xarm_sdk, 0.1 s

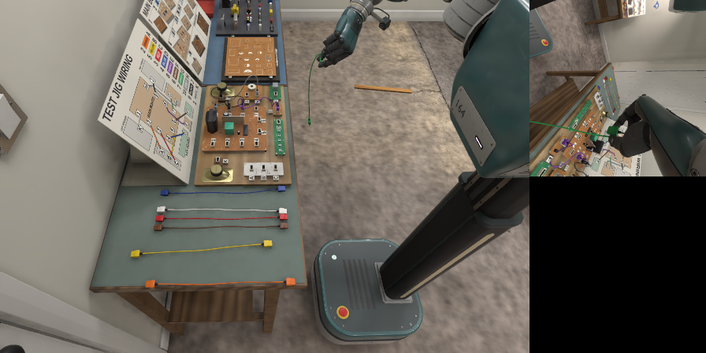R 266 -398 1011, 70 0 -71, 0 100 0, 3, tips 15 34 124, 16 59 125, 7 45 63, -10 42 56, -22 42 51. Base. Camera 455 369 1550, -3 -57 -82, -100 3 1
arm.set_servo_cartesian([266.4, -398.4, 1010.7, -180.0, 44.7, 179.9])
arm.set_gripper_position(26)
arm.move_thumb(15.4, 33.9, 124.2)
arm.move_index(15.7, 58.8, 125.4)
arm.move_middle(6.8, 44.7, 63.0)
arm.move_ring(-10.5, 42.3, 55.8)
arm.move_little(-21.9, 41.6, 50.7)
base.move(0.0, 0.0, 0.0)

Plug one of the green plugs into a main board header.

arm.set_servo_cartesian([266.4, -398.4, 1010.8, -180.0, 44.7, 179.9])
arm.set_gripper_position(3)
arm.move_thumb(17.2, 51.8, 118.0)
arm.move_index(19.2, 41.5, 118.5)
arm.move_middle(6.8, 44.8, 63.1)
arm.move_ring(-10.7, 42.5, 55.6)
arm.move_little(-21.3, 41.3, 50.9)
base.move(0.0, 0.1, 0.0)
